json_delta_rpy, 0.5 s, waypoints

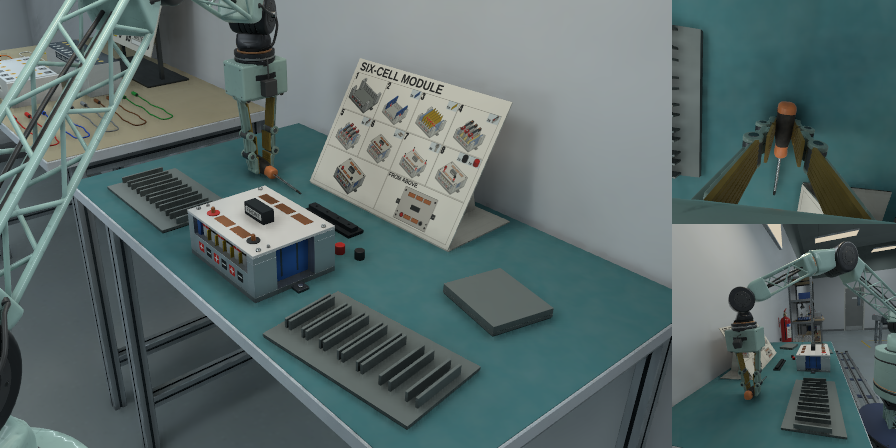R 655 -781 32, -1 0 -100, 4 -100 0, 28. Camera -680 3 668, 71 -53 -46, -60 -80 0

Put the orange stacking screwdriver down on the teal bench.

{"arm": {"position": {"x": 0.2, "y": 0.1, "z": 0.0}, "rotation": {"roll": 0.1, "pitch": -0.6, "yaw": -0.1}, "grip": 0.28}}
